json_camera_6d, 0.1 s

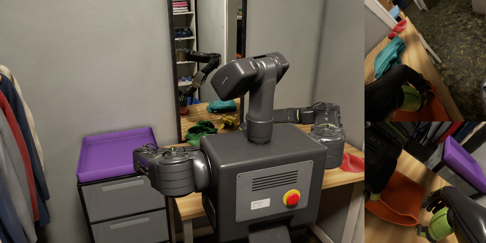R 234 181 1303, 6 92 40, -99 11 -10, 36, tips 15 21 124, 21 73 125, 4 73 125, -13 73 122, -28 75 109. L 262 293 1179, 4 92 39, -97 13 -22, 0, tips 15 -47 121, 23 -59 126, 4 -57 125, -13 -52 122, -27 -54 109. Base. Camera 1580, -6 -92 -40
{"right": {"position": [0.234, 0.181, 1.303], "rotation": [0.132, 0.388, -0.912, -0.990, 0.106, -0.098], "gripper": 0.036, "thumb": [0.015, 0.021, 0.124], "index": [0.021, 0.073, 0.125], "middle": [0.004, 0.073, 0.125], "ring": [-0.013, 0.073, 0.122], "little": [-0.028, 0.075, 0.109]}, "left": {"position": [0.262, 0.293, 1.179], "rotation": [0.254, 0.370, -0.894, -0.966, 0.135, -0.219], "gripper": 0.000, "thumb": [0.015, -0.047, 0.121], "index": [0.023, -0.059, 0.126], "middle": [0.004, -0.057, 0.125], "ring": [-0.013, -0.052, 0.122], "little": [-0.027, -0.054, 0.109]}, "base": [0.000, 0.000, 0.000]}

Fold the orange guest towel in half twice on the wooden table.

{"right": {"position": [0.234, 0.181, 1.303], "rotation": [0.132, 0.388, -0.912, -0.989, 0.107, -0.098], "gripper": 0.036, "thumb": [0.015, 0.021, 0.124], "index": [0.021, 0.072, 0.125], "middle": [0.004, 0.072, 0.125], "ring": [-0.013, 0.073, 0.122], "little": [-0.028, 0.075, 0.109]}, "left": {"position": [0.264, 0.293, 1.180], "rotation": [0.254, 0.370, -0.894, -0.966, 0.137, -0.218], "gripper": 0.000, "thumb": [0.019, -0.071, 0.108], "index": [0.020, -0.038, 0.117], "middle": [0.004, -0.048, 0.120], "ring": [-0.013, -0.052, 0.122], "little": [-0.027, -0.054, 0.109]}, "base": [0.000, 0.000, 0.000]}
